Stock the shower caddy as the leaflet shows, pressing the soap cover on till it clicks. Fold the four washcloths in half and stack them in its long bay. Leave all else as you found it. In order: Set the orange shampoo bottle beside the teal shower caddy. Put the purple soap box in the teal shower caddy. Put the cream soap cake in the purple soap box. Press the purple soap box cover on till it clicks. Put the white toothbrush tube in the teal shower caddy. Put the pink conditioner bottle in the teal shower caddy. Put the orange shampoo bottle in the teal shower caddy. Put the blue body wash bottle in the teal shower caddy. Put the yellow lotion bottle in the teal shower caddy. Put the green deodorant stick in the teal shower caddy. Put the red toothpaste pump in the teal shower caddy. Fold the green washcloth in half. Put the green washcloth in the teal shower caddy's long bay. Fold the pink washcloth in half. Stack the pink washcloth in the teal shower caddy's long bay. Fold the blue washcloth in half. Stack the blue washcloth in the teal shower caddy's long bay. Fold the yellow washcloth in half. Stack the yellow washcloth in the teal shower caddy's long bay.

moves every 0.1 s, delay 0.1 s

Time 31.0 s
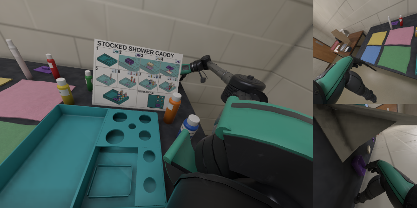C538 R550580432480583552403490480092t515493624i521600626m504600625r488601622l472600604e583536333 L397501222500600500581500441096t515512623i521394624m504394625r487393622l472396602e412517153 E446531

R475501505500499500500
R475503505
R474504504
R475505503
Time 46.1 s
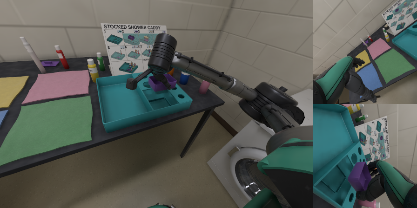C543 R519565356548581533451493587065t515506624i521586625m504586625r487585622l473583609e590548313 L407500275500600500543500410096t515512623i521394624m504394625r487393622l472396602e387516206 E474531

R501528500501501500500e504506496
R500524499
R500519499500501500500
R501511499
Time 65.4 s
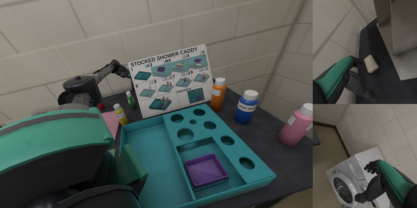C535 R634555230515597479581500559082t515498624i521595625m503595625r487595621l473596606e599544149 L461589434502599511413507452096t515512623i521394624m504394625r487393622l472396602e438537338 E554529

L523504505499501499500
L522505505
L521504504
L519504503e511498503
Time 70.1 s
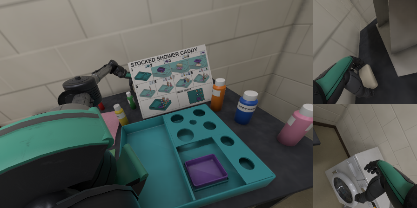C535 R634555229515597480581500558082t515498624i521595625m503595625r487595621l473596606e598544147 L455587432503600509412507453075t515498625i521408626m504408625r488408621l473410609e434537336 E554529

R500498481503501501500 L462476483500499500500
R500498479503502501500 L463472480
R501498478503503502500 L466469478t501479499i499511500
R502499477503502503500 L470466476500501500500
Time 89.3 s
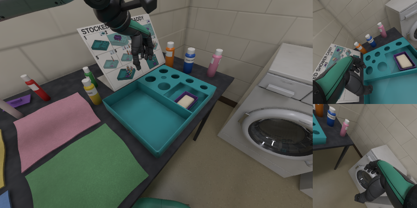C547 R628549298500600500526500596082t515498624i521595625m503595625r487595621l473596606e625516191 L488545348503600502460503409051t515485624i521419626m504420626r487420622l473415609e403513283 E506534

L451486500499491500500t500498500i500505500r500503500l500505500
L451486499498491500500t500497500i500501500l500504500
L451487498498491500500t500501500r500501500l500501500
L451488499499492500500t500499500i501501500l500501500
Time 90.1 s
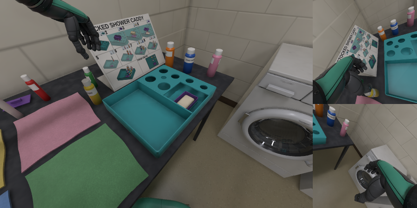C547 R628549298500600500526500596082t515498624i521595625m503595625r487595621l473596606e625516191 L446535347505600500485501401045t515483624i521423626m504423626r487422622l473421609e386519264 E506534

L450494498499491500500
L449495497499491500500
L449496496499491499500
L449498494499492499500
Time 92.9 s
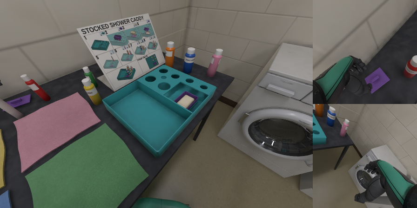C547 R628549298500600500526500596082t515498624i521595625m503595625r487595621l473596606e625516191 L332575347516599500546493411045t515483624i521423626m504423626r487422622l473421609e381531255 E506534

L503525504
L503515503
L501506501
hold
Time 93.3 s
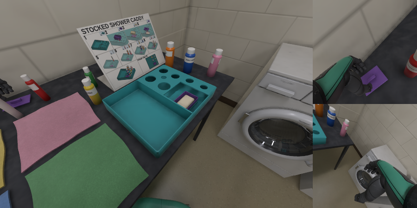C547 R628549298500600500526500596082t515498624i521595625m503595625r487595621l473596606e625516191 L333582348516599500546493411045t515483624i521423626m504423626r487422622l473421609e381532255 E506534

hold
L503505500500499501500t500499500i500502500m500502500r500502500l500501500
L505511500500498501500t500495500i500506500m500505500r500505500l500505500
L504513500501497501500r500505500
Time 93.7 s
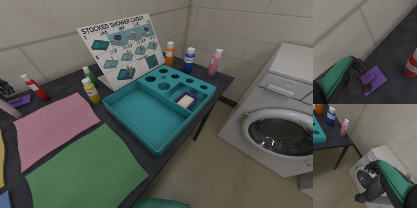C547 R628549298500600500526500596082t515498624i521595625m503595625r487595621l473596606e625516191 L334584348515599500547493412042t515482624i521425626m504425626r487424622l473422609e380533254 E506534

L503513500501497501500t500499500i500501500m500501500r500504500
L502513500t500495499i499503499m500502499
L500511499500500501500t500499500i499500500m500501500
L500509499t500497500i500503500m500502500
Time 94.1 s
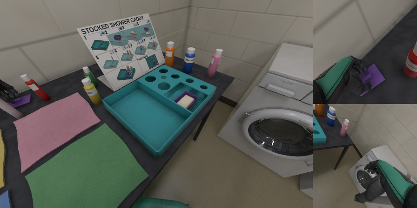C547 R628549298500600500526500596082t515498624i521595625m503595625r487595621l473596606e625516191 L335590348513599502549495413034t515477624i521429625m504428625r487428622l473426609e380534252 E506534

L500507500t500494499i500504499m500502499
Lt500500501i501500500m500500499
Lt500501500i500498500m500499500
hold
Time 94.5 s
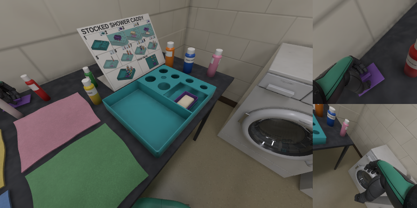C547 R628549298500600500526500596082t515498624i521595625m503595625r487595621l473596606e625516191 L335591348513599502549495413031t515476625i521430625m504430624r487428622l473426609e380534252 E506534

Lm500499502
Lt500497500i500503500m500500501r500503500l500503500
Lt500496500i500505500m500503501r500506500l500505500
Lt500496500m500504500l500505500
Lt500496500i500505500r500506500l500505500
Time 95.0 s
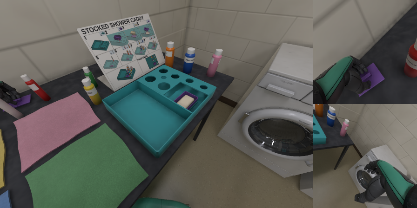C547 R628549298500600500526500596082t515498624i521595625m503595625r487595621l473596606e625516191 L335591348513599502549496413027t515474624i521433625m504431625r487433622l473430609e380534252 E506534

L500502499t500496500i500505500m500504500r500506500l500505500
L500502499i500505500m500504500r500506500l500505500
Lt500496500i500505500m500504501r500506500l500505500
Lt500496500i500505500m500504501r500506500l500505500
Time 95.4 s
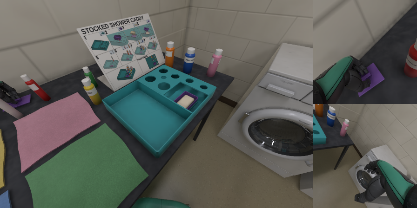C547 R628549298500600500526500596082t515498624i521595625m503595625r487595621l473596606e625516191 L335591348513599502549495413018t515470624i521439625m504435625r487440622l473436609e380534252 E506534

Li500505500m500504501r500506500l500505500
Lt500496500i500501500m500505500r500506500l500505500
Lt500496500m500505500r500506500l500505500
Lt499500500m500505500r500501499l500505500
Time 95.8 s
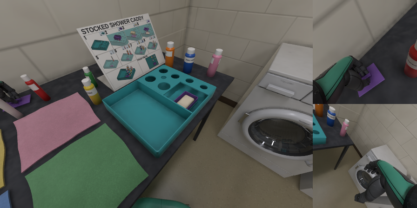C547 R628549298500600500526500596082t515498624i521595625m503595625r487595621l473596606e625516191 L335591348513599502549495413011t515466625i521440626m504440625r487446623l473442609e380534252 E506534

Lt500501500m500504501l500505500
Lm500505500
Lt501492498i500504499m500500499r501502499l500499500
Lt502480493i499510496m500503497l500499500
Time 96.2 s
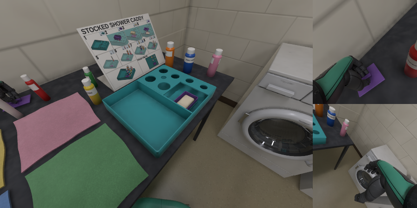C547 R628549298500600500526500596082t515498624i521595625m503595625r487595621l473596606e625516191 L335591348513599502549495413010t515467625i521441626m504443625r487446621l473446609e380534252 E506534

Lt503470487i499515494m500505496r501503499
L500500499t503470487i499516494m501508497r500504498
L499490499i499516494
L499478499
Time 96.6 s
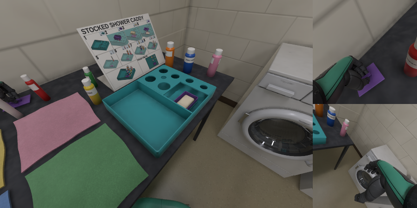C547 R628549298500600500526500596082t515498624i521595625m503595625r487595621l473596606e625516191 L335590348513599501549495413006t516463624i521441626m504443625r487446621l472445609e380534252 E506534

L498465498i499518492
L498456498t501473487m500508496r501503499
L498451497
L498450497
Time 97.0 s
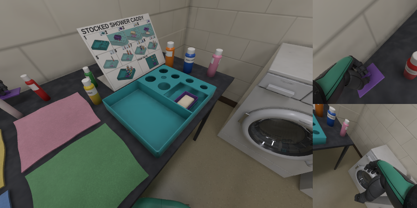C547 R628549298500600500526500596082t515498624i521595625m503595625r487595621l473596606e625516191 L334573347513599502549495413006t517462624i520441625m504443625r488447621l472445609e380531251 E506534

L498449497
L499449497
L501449496
L505451495
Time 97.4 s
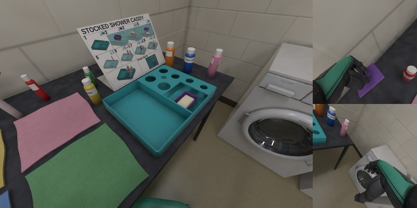C547 R628549298500600500526500596082t515498624i521595625m503595625r487595621l473596606e625516191 L333551345513599502549495413006t517462624i520441625m504443625r488447621l472445609e381527255 E506534

L517457493
L530465489t500474488
L539473487
L545480488
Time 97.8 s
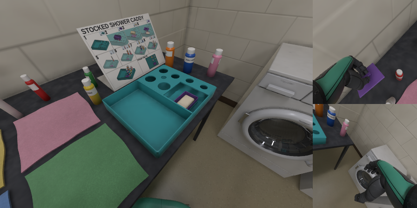C547 R628549298500600500526500596082t515498624i521595625m503595625r487595621l473596606e625516191 L344536341513599502550495413006t517463624i520441625m504443625r488447621l472445609e380526251 E506534

L549488490
L551495492499500499500
L552499495499499499500
L552502498
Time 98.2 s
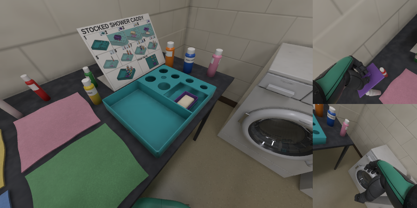C547 R628549298500600500526500596082t515498624i521595625m503595625r487595621l473596606e625516191 L365532338512599502551495414006t517463624i520441625m504443625r488447621l472445609e378528244 E506534

L552504501500499499500
L551505502t499474488i500519492m500507497
L549506504
L546508505499500499500
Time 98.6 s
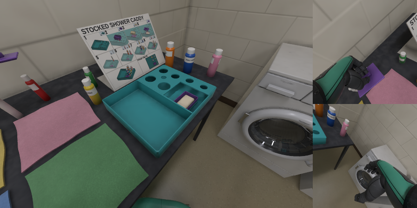C547 R628549298500600500526500596082t515498624i521595625m503595625r487595621l473596606e625516191 L386534339513599502552496414006t516463624i522441625m504443625r488447621l472445609e378528244 E506534

L540508506
L535508506
L529507505500499500500
L523507504e502496507
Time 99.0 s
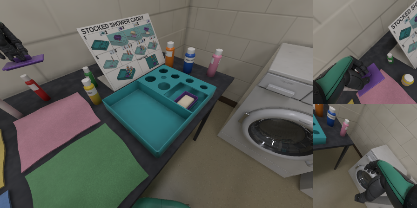C547 R628549298500600500526500596082t515498624i521595625m503595625r487595621l473596606e625516191 L402537341513599502552495415006t516463624i522441625m504443625r488446621l472445609e379528249 E506534

L513504503e501497504
Re499499500 L505501501e500497500
hold
hold
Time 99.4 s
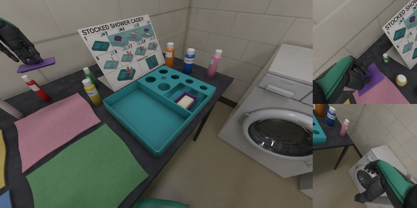C547 R628549298500600500526500597082t515498624i521595625m503595625r487595621l473596606e625516191 L405538342513599502553495415006t516463624i522441625m504443625r488446621l472445609e380527250 E506534

hold
L517499500500499500500
L534500502501498501500
L546501503501497501500
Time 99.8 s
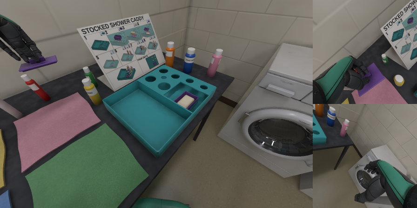C547 R628549298500600500526500596082t515498624i521595625m503595625r487595621l473596606e625516191 L412539342512599503554496416006t516463624i522441625m504442625r488446621l472445609e381526253 E506534

L550502503501497501500
L552504502501497502500
L552505502502497502500
L552505501502497501500t498474488r501504498e518489531
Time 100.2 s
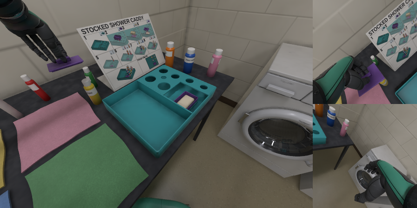C547 R628549298500600500526500596082t515498624i521595625m503595625r487595621l473596606e625516191 L434540344509599506558499418006t516463624i522441625m504442625r488446621l472445609e386522265 E506534

Re501503501 L552506500501497501500e522486531
L552506500501497501500e525487532
L552507501501497501500e529490534
L552506502502497501500e533490533
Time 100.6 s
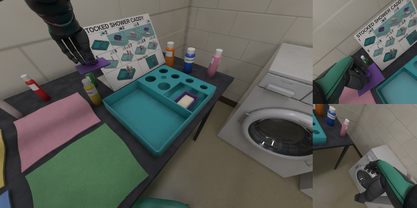C547 R628549298500600500526500596082t515498624i521595625m503595625r487595621l473596606e625517191 L456543344507599508562502421006t516463624i522441625m504442625r488446621l472445609e396517278 E506534

L552507500501497502500e537489532
Re500500501 L552508499501497501500e539482526
L552507499501498500500e541473519
L551507499501499500500e544471515
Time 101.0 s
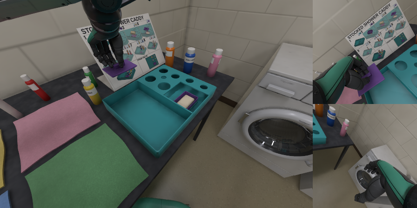C547 R628549298500600500526500596082t515498624i521595625m503595625r487595621l473596606e625516191 L478546344505599510565504424006t516463624i522441625m504442625r488446621l472445609e413509289 E506534

L551508499e546480515
L551509498e545490515
L550511498500500500500e545504517
L550511497
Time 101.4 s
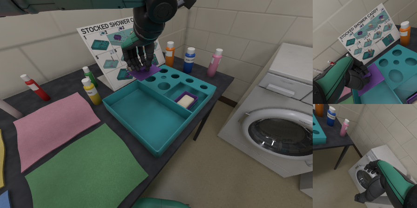C547 R628549298500600500526500596082t515498624i521595625m503595625r487595621l473596606e625516191 L500550344504599510565505424006t516463624i522441625m504442625r488446621l472445609e432505296 E506534

L550514497
L550515497
L549519496
L545522496e542509501
